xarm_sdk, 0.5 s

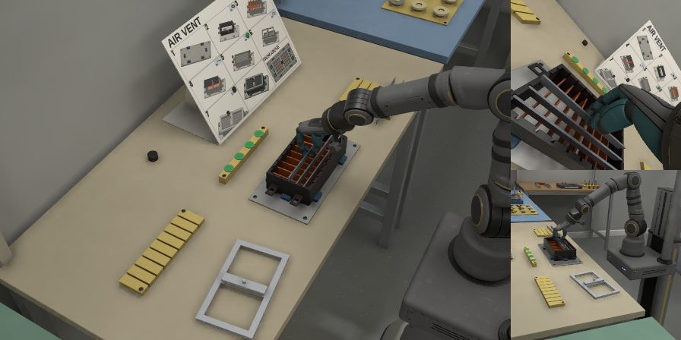R 505 -25 930, 4 -3 -100, 100 -9 4, 0, tips 12 32 104, 20 44 105, 6 45 105. Base. Camera 76 924 1922, 36 -60 -71, -86 -50 -2
arm.set_servo_cartesian([505.5, -25.0, 929.8, 177.5, 1.5, 84.9])
arm.set_gripper_position(0)
arm.move_thumb(12.5, 32.1, 103.9)
arm.move_index(20.3, 43.5, 105.4)
arm.move_middle(5.5, 45.2, 104.8)
base.move(0.0, 0.0, 0.0)

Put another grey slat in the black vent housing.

arm.set_servo_cartesian([505.5, -24.9, 921.6, 176.0, 1.8, 84.7])
arm.set_gripper_position(18)
arm.move_thumb(12.5, 30.9, 104.0)
arm.move_index(20.2, 44.7, 105.4)
arm.move_middle(5.5, 46.8, 104.8)
base.move(-0.1, 0.0, 0.0)
